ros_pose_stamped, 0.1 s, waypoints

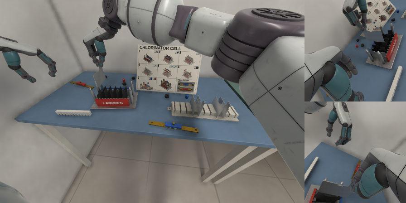R 647 482 227, -5 12 -99, -8 99 12, 0, tips 21 51 152, 25 65 155, 9 56 79. L 470 662 206, 0 0 -100, -97 26 0, 50, tips 22 -23 153, 30 -93 154, 6 -93 154. Camera 256 32 419, 71 28 -65, 37 -93 0
right_pose: {position: {x: 0.6469, y: 0.4821, z: 0.2272}, orientation: {x: 0.040, y: -0.997, z: -0.061, w: 0.025}}
right_gripper: {position: 0.0000}
right_thumb: {thumb_x: 0.0210, thumb_y: 0.0507, thumb_z: 0.1523}
right_index: {index_x: 0.0250, index_y: 0.0655, index_z: 0.1547}
right_middle: {middle_x: 0.0089, middle_y: 0.0559, middle_z: 0.0787}
left_pose: {position: {x: 0.4704, y: 0.6618, z: 0.2063}, orientation: {x: -0.608, y: 0.794, z: -0.001, w: 0.000}}
left_gripper: {position: 0.0501}
left_thumb: {thumb_x: 0.0217, thumb_y: -0.0227, thumb_z: 0.1531}
left_index: {index_x: 0.0296, index_y: -0.0928, index_z: 0.1544}
left_middle: {middle_x: 0.0060, middle_y: -0.0935, middle_z: 0.1543}

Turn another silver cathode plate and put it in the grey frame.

right_pose: {position: {x: 0.6462, y: 0.4813, z: 0.2130}, orientation: {x: 0.035, y: -0.997, z: -0.061, w: 0.026}}
right_thumb: {thumb_x: 0.0270, thumb_y: 0.0808, thumb_z: 0.1383}
right_index: {index_x: 0.0314, index_y: 0.0336, index_z: 0.1387}
right_middle: {middle_x: 0.0089, middle_y: 0.0559, middle_z: 0.0786}
left_pose: {position: {x: 0.4695, y: 0.6610, z: 0.2057}, orientation: {x: -0.613, y: 0.790, z: 0.002, w: 0.001}}
left_gripper: {position: 0.0508}
left_thumb: {thumb_x: 0.0217, thumb_y: -0.0225, thumb_z: 0.1534}
left_index: {index_x: 0.0296, index_y: -0.0922, index_z: 0.1548}
left_middle: {middle_x: 0.0059, middle_y: -0.0934, middle_z: 0.1540}
